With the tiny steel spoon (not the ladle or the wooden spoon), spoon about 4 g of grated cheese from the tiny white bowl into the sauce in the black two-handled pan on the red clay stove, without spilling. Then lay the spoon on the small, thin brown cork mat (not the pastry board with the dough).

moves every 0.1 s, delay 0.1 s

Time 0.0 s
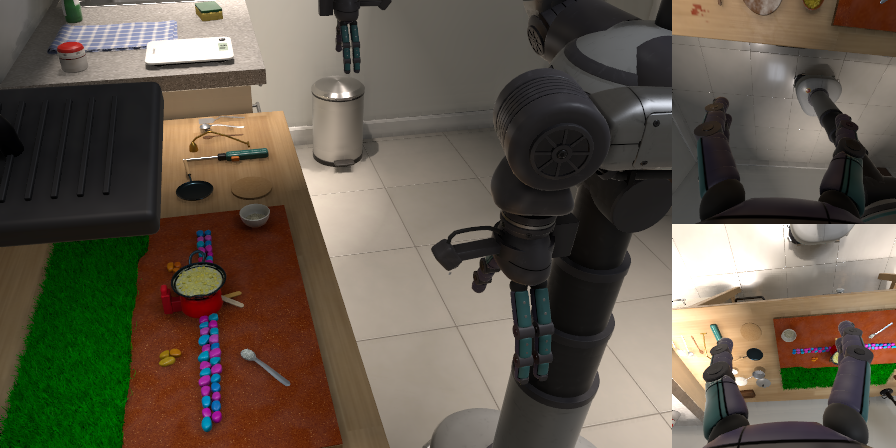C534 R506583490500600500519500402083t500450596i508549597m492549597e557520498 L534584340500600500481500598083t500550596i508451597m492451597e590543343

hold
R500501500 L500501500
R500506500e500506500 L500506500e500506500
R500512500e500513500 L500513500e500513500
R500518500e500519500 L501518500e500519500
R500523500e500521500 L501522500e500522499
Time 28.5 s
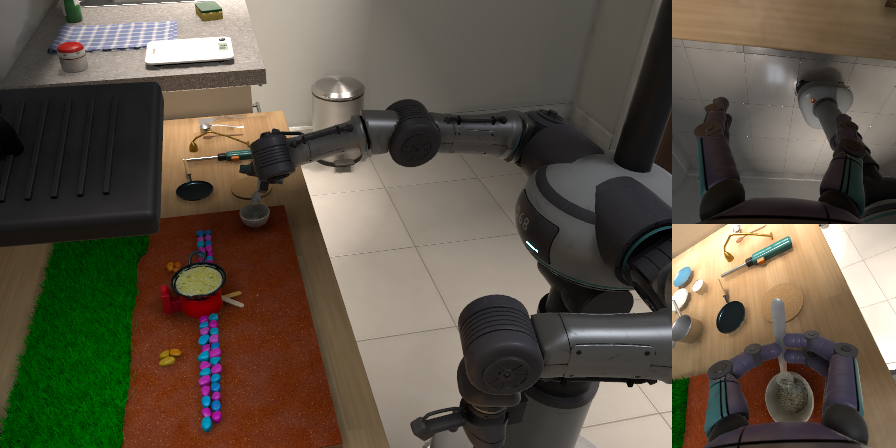C534 R468641494479563575596526506001t500492584i508505585m492504585e532608471 L534633339500600500481500598083t500550596i508451597m492451597e590592343

hold
hold
hold
hold
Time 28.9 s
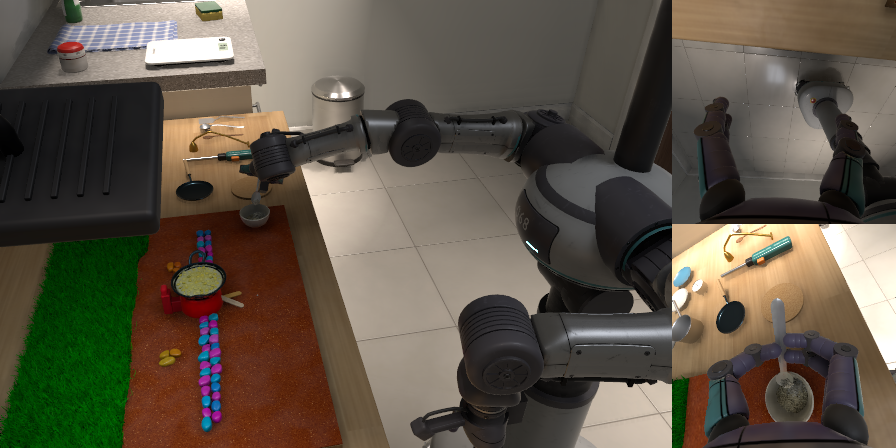C534 R468641494479563575596526506001t500492584i508505585m492504585e532608471 L534633339500600500481500598083t500550596i508451597m492451597e590592343

R501501500500500501500
R501503499501500502500
R501505498503501502500
R502506497504501502500
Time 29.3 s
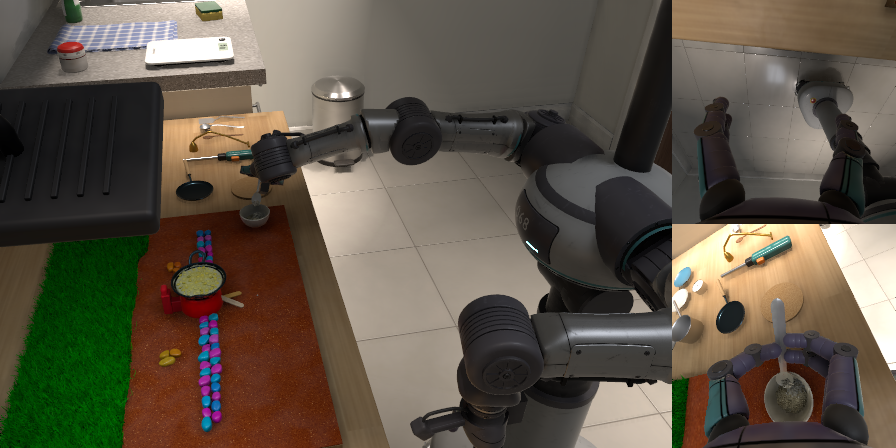C534 R468642493478561576596527506001t500492584i508505585m492504585e532608470 L534633339500600500481500598083t500550596i508451597m492451597e590592343

R502507497505501502500
R501506497505501502500
R500505497504501502500
R500505498
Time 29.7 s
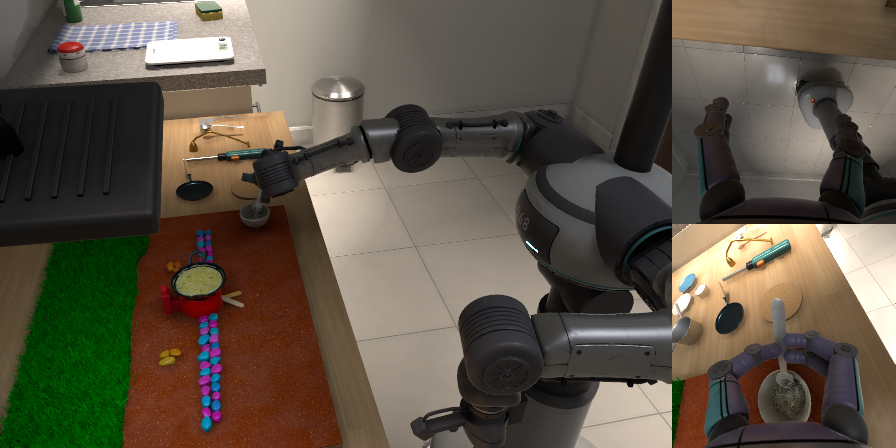C534 R469644492478555580595529506001t500492584i508505585m492504585e532611468 L534633339500600500481500598083t500550596i508451597m492451597e590592343

R500505498498500500500
R500506499494499499500
R499506500489499498500
R499506500486499498500
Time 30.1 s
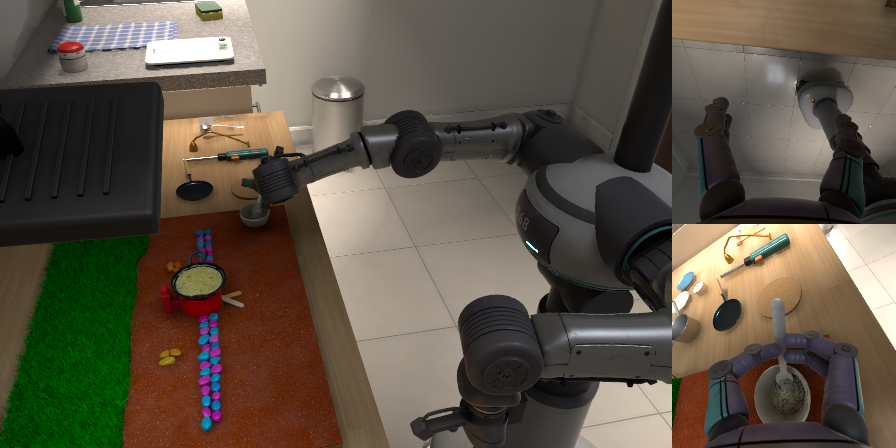C534 R468647491477559577595529505001t500492584i508505585m492504585e532610469 L534633339500600500481500598083t500550596i508451597m492451597e590592343

R498505501485499498500
R498505500484499497500
R498505499484500497500
R499505499485500498500
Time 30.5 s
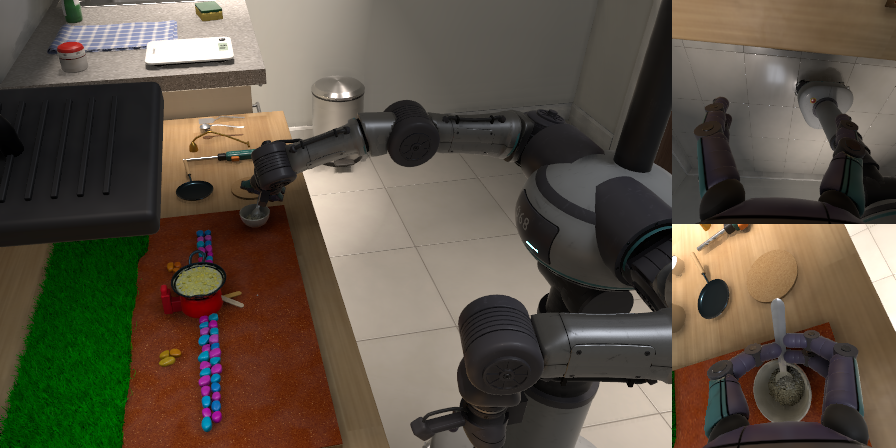C534 R468650491479576561596527500001t500492584i508505585m492504585e531609474 L534633339500600500481500598083t500550596i508451597m492451597e590592343

R499504498487499499500
R499502498490499500500
R499501498490499500500
R500500498489499499500
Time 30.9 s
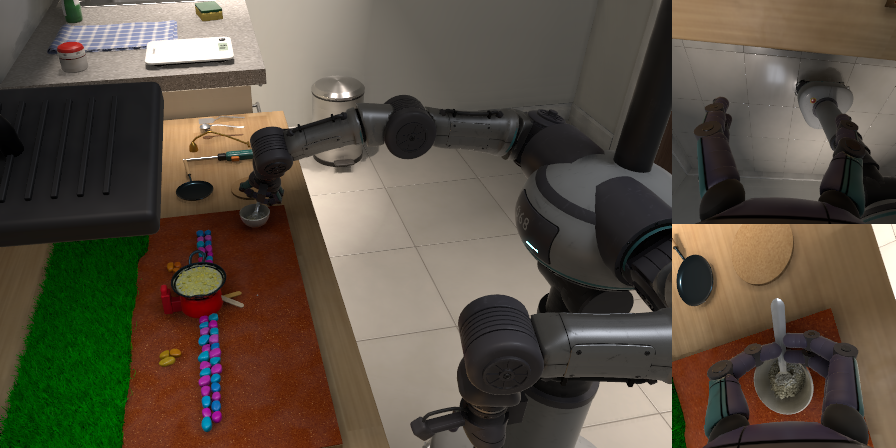C534 R467651490479586546597525496001t500492584i508505585m492504585e531607478 L534633339500600500481500598083t500550596i508451597m492451597e590592343

R500500500487500499500
R500500501485501499500
R501501501484502499500
R502501501483503499500
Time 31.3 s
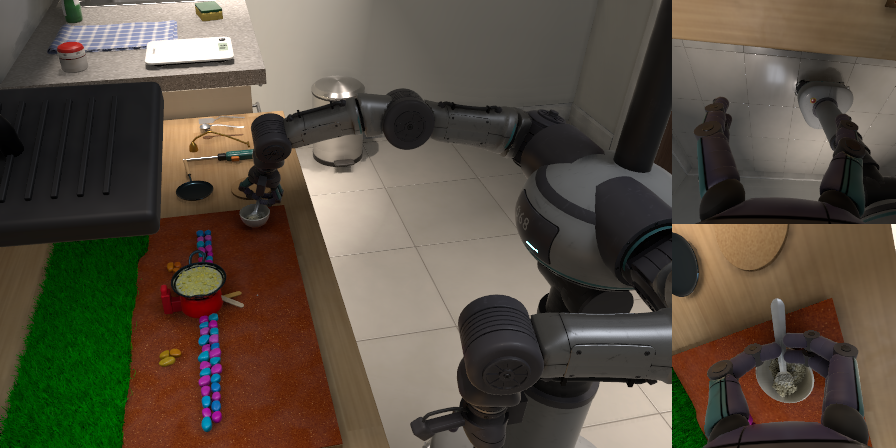C534 R467652490481594528597523491001t500492584i508505585m492504585e531606483 L534633339500600500481500598083t500550596i508451597m492451597e590592343

R502500502482504499500
R502500503482505499500
R503500504483505499500
R503500503485505499500
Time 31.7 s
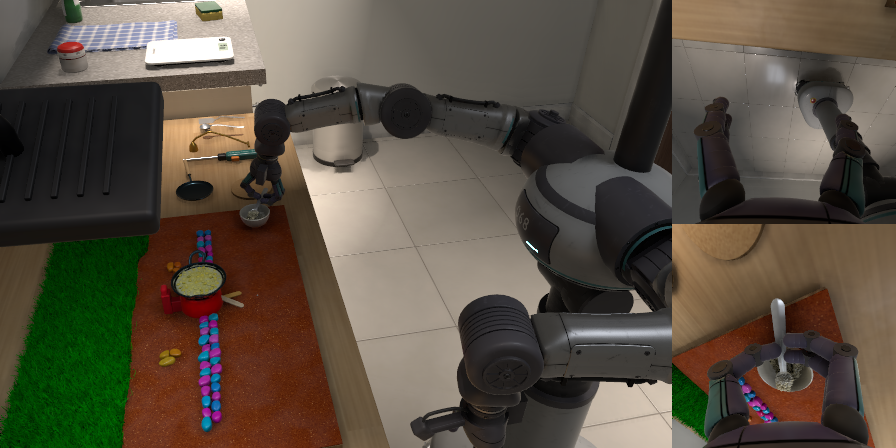C534 R468652490483598504596518479001t500492584i508505585m492504585e531605490 L534633339500600500481500598083t500550596i508451597m492451597e590592343

R503500502488504499500
R502500502491503499500
R501499501495502499500
hold
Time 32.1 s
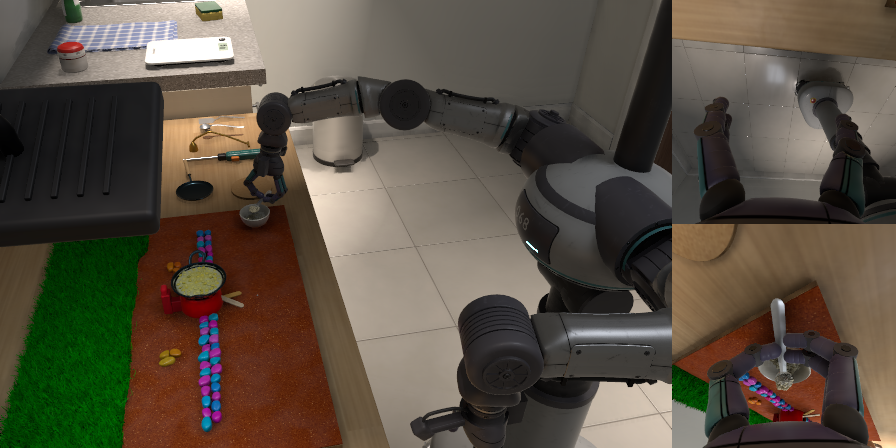C534 R469652491484598488595512471001t500492584i508505585m492504585e531606494 L534633339500600500481500598083t500550596i508451597m492451597e590592343

hold
hold
hold
hold
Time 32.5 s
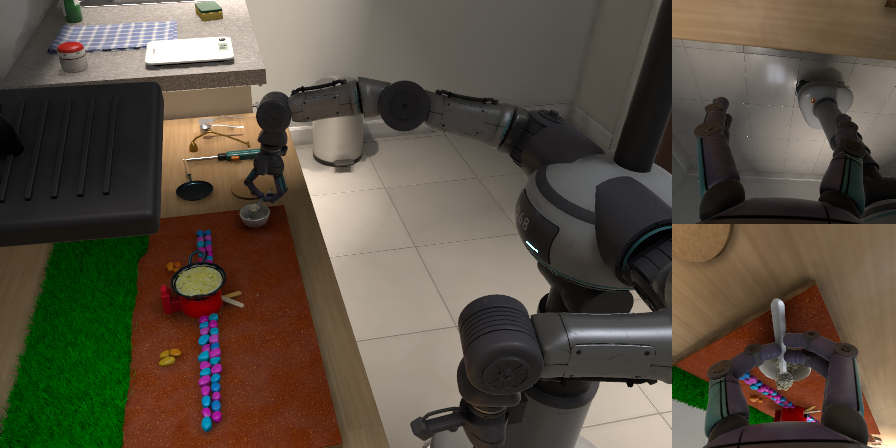C534 R469652491484598488595512471001t500492584i508505585m492504585e531606494 L534633339500600500481500598083t500550596i508451597m492451597e590592343

R500500500499500502500
R500499500497501503500
R500498499495502505500
R500499498493502506500
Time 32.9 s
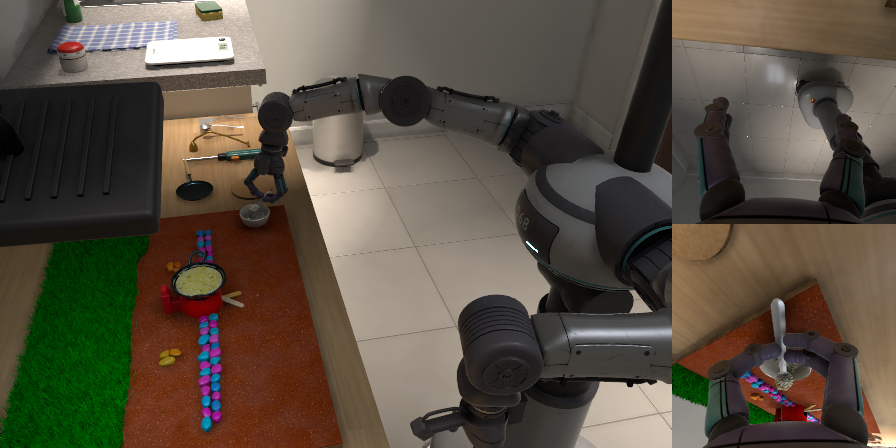C534 R469652490481597485594514470001t500492584i508505585m492504585e533603496 L534633339500600500481500598083t500550596i508451597m492451597e590592343

R500499498492502507500
R499499498491503507500
R499500498491503507500
R499500498492502507500
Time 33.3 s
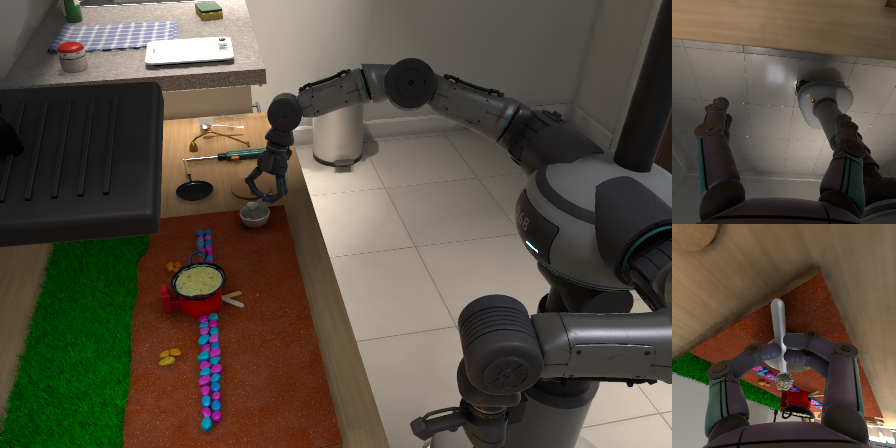C534 R468652489470592475591520464001t500492584i508505585m492504585e535599502 L534633339500600500481500598083t500550596i508451597m492451597e590592343

R499500498493502507500
R499501498494502506500
R499501498495501504500
R499500499496501503500
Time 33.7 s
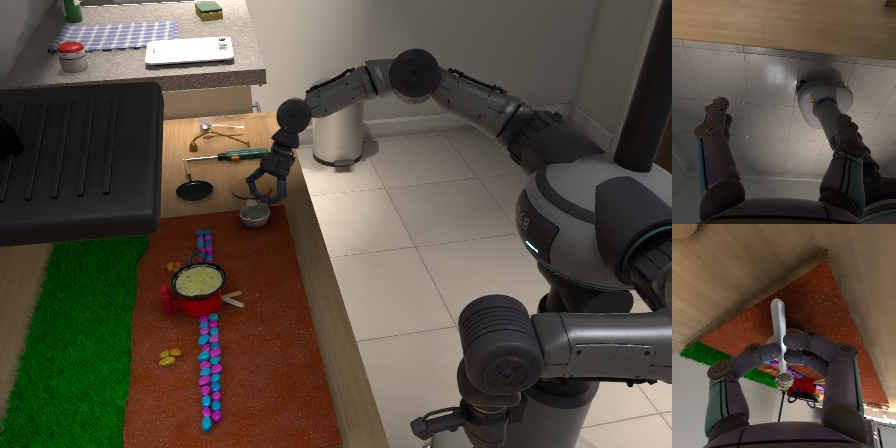C534 R467652488461586467588524460001t500492584i508505584m492504585e537598507 L534633339500600500481500598083t500550596i508451597m492451597e590592343

Re502503507
hold
hold
hold
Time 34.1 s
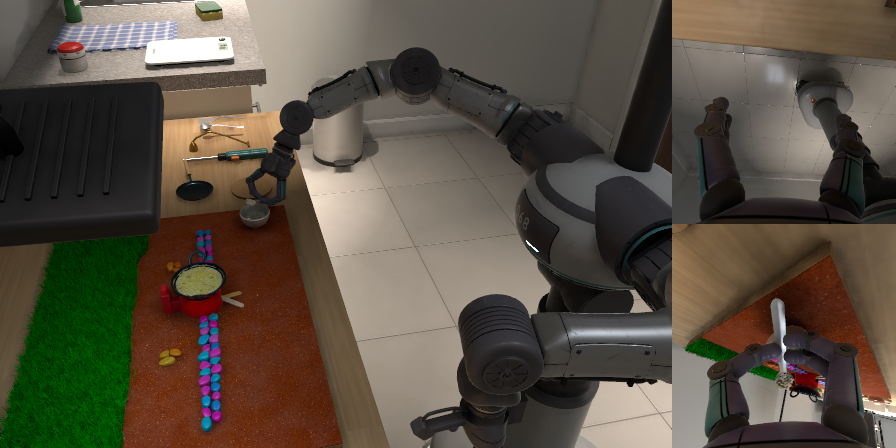C534 R467652488459584465587525458001t500492584i508505584m492504585e538599508 L534633340500600500481500598083t500550596i508451597m492451597e590591343

hold
hold
hold
R501498498501501499500
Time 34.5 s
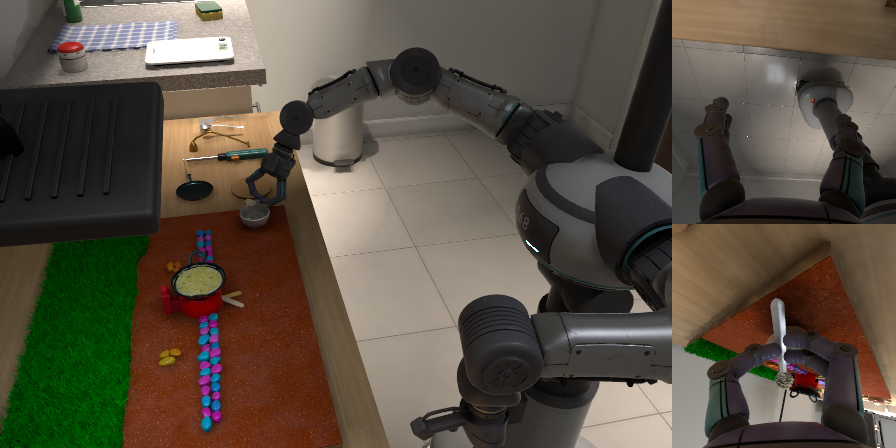C534 R467652488459584465587525458001t500492584i508505585m492504585e538599508 L534633339500600500481500598083t500550596i508451597m492451597e590591343

R501496495502502498500
R502494490504503496500
R503493486505505494500
R504492480505507493500
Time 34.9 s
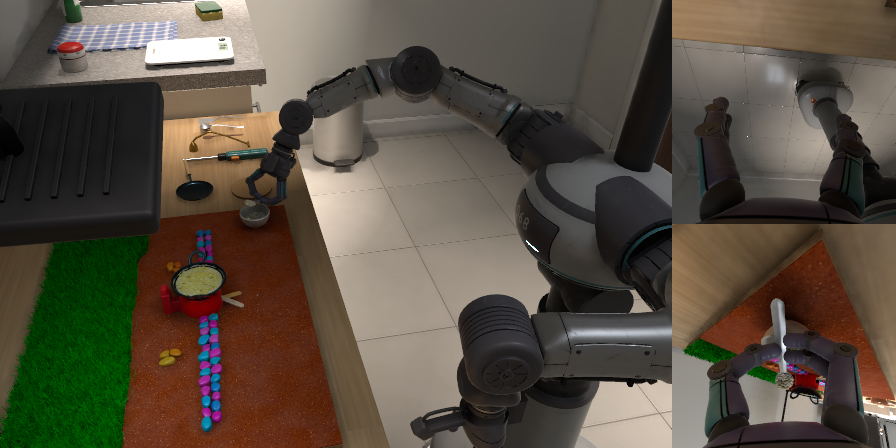C534 R468651485462587470587523456001t500492584i508505584m492504585e537596503 L534633339500600500481500598083t500550596i508451597m492451597e590591343

R504491475505509493500
R504491470504510494500
R504491466503511494500
R505493464502511495500
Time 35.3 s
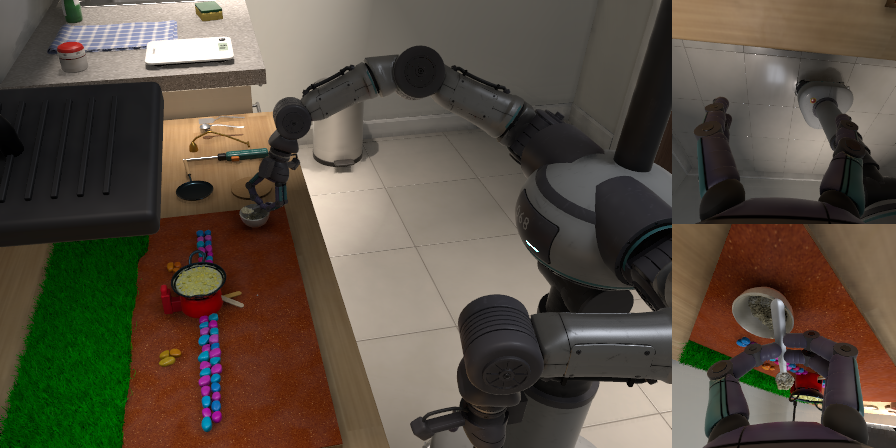C534 R469647474467593481582518446001t500492584i508505585m492504585e536592491 L534633339500600500481500598083t500550596i508451597m492451597e590591343

R504494464501511496500
R503495464500511497500
R503497465499510498500
R502499467499509499500
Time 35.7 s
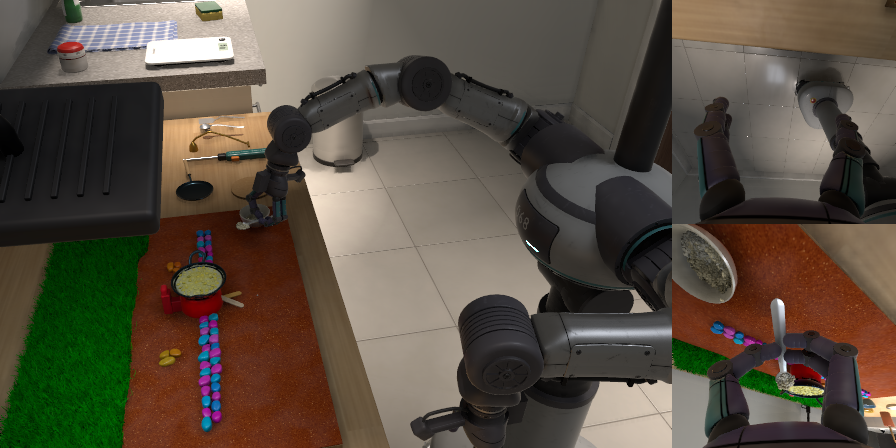C534 R471645458470595487573514433001t500492584i508505585m492504585e536592478 L534633339500600500481500598083t500550596i508451597m492451597e590591343

R501499470498508499500
R499499474498506499500
R499500478498505499500
R499501481497504499500
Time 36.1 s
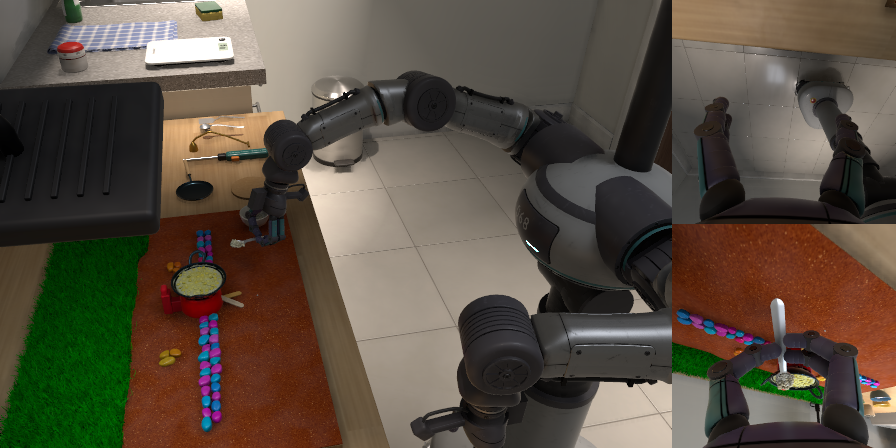C534 R471645446470595488566511425001t500492584i508505585m492504585e535597470 L534633339500600500481500598083t500550596i508451597m492451597e590591343

R499500485497503499500
R498500489498502500500
R499500492499501500500
hold
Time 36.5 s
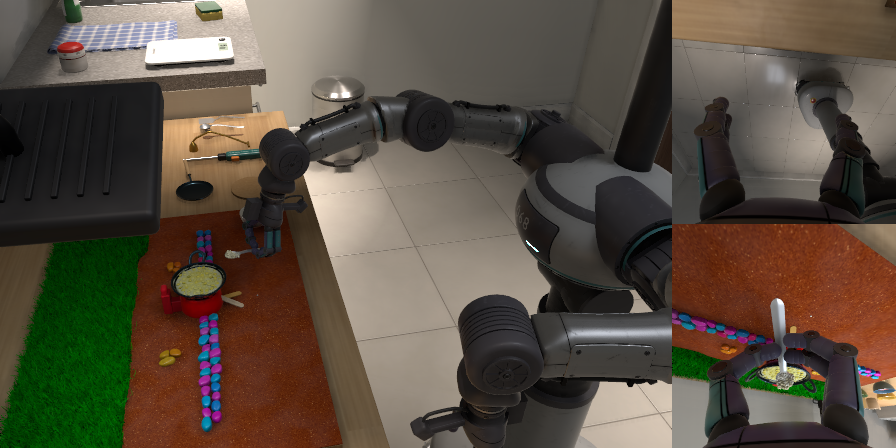C534 R470645440470595486562508422001t500492584i508505585m492504585e534602466 L534633339500600500481500598083t500550596i508451597m492451597e590591343

hold
hold
hold
hold
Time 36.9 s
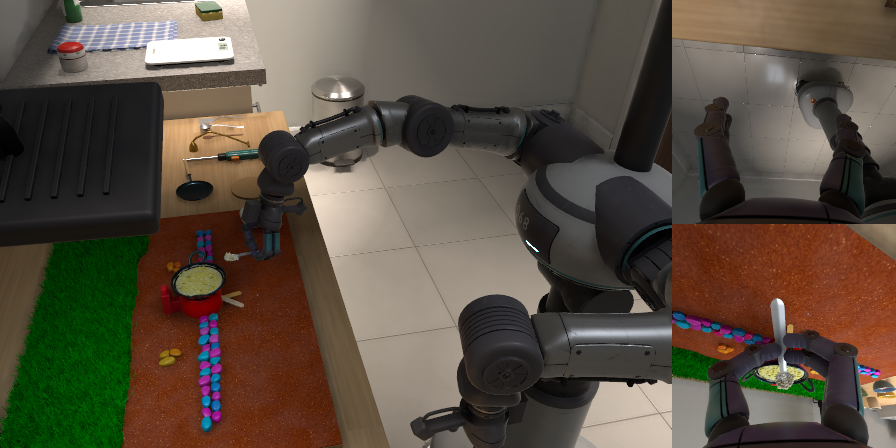C534 R470645439471595486562508422001t500492584i508505585m492504585e534602466 L534633339500600500481500598083t500550596i508451597m492451597e590591343

hold
R498500499500501501500
R496501498500502502500
R495501498500502504500
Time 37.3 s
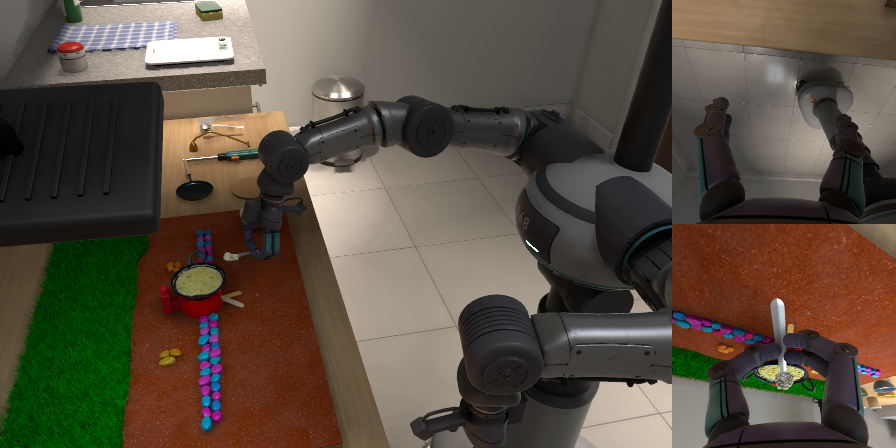C534 R470645439470594486561508421001t500492584i508505585m492504585e534604465 L534633339500600500481500598083t500550596i508451597m492451597e590591343

R493502497499502506500
R491503496499502507500
R491503496500502507500
R491502496500502507500
